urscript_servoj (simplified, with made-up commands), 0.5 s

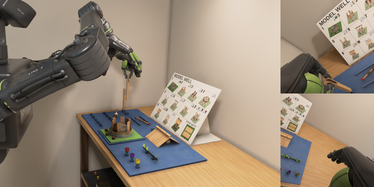R joints 117 15 -72 99 -98 106 -99, 427 9 392, 0 0 -100, 100 0 0, 96, tips 15 -12 123, 21 106 124, 4 106 125, -13 107 122, -28 104 102. L joints 85 71 -59 59 73 -75 1, 527 622 249, 0 0 -100, -96 -29 0, 0, tips 15 -36 124, 16 -57 126, 7 -45 63, -10 -43 56, -22 -42 51. Torso joints 402. Base. Camera 330 -1023 601, 16 95 -26, 99 -15 4
right: servoj([2.0404, 0.2675, -1.2629, 1.7210, -1.7060, 1.8508, -1.7331])
right: rq_move(0)
right: set_thumb([0.015, -0.012, 0.123])
right: set_index([0.021, 0.106, 0.124])
right: set_middle([0.004, 0.106, 0.125])
right: set_ring([-0.013, 0.107, 0.122])
right: set_little([-0.028, 0.104, 0.102])
left: servoj([1.4891, 1.2367, -1.0211, 1.0329, 1.2745, -1.3070, 0.0213])
left: rq_move(255)
left: set_thumb([0.015, -0.036, 0.124])
left: set_index([0.016, -0.057, 0.126])
left: set_middle([0.007, -0.045, 0.063])
left: set_ring([-0.010, -0.043, 0.056])
left: set_little([-0.022, -0.042, 0.051])
set_torso([0.402])
set_base([0.000, 0.000, 0.0000])

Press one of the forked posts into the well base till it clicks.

right: servoj([2.0347, 0.2688, -1.2664, 1.7292, -1.7099, 1.8473, -1.7274])
left: servoj([1.4267, 1.3228, -1.0368, 1.4274, 1.2415, -1.3481, 0.3703])
left: set_thumb([0.016, -0.047, 0.120])
left: set_index([0.018, -0.045, 0.121])
left: set_little([-0.021, -0.042, 0.051])
set_torso([0.406])
set_base([0.000, 0.000, 0.0003])
